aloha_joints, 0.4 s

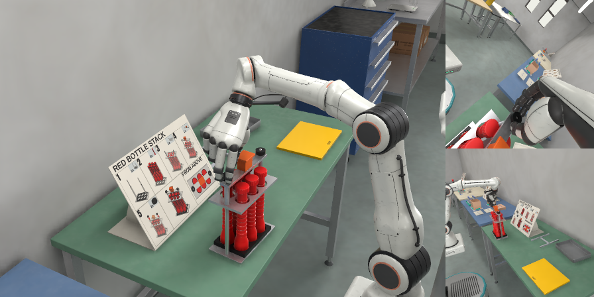R joints 14 12 81 -3 122 -159, 551 18 300, 13 8 -99, -21 98 6, 21, tips 20 43 176, 34 85 178, 9 85 178, -15 61 79, -31 60 72. Torso joints 455. Base. Camera -76 1024 1052, 47 -73 -49, -84 -54 0
[0.251, 0.206, 1.410, -0.050, 2.137, -2.779, 0.15, 0.020, 0.043, 0.176, 0.034, 0.085, 0.178, 0.009, 0.085, 0.178, -0.015, 0.061, 0.079, -0.031, 0.060, 0.072, 0.455, 0.000, 0.000, 0.000]

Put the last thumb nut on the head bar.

[0.251, 0.204, 1.419, -0.040, 2.119, -2.766, 0.04, 0.022, 0.064, 0.170, 0.032, 0.074, 0.174, 0.009, 0.075, 0.173, -0.015, 0.062, 0.079, -0.030, 0.059, 0.072, 0.455, 0.000, 0.000, 0.000]
